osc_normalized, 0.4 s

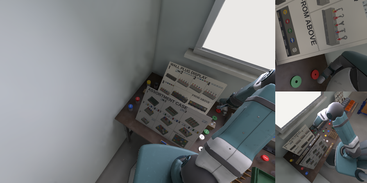R 503 -300 142, -27 -31 -91, 96 2 -29, 17, tips 15 25 125, 15 69 125, 6 43 74. Base. Camera 11 189 910, 56 12 -82, 21 -98 0

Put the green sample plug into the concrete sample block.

[-0.024, 0.395, -0.005, -0.033, 0.304, 0.672, 0.65, 0.000, 0.000, 0.000, 0.000, 0.000, 0.000, 0.000, 0.000, 0.000, 0.000, 0.000, 0.000]
